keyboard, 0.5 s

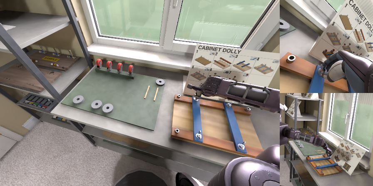R 320 488 395, 0 100 0, 49 0 87, 8, tips 13 30 104, 20 50 105, 5 50 105, -8 36 47, -18 35 43. Base. Head -15 49. Camera 561, 0 75 66, 100 0 0

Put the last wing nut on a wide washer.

> f8 x8 middle 0 -1 -1
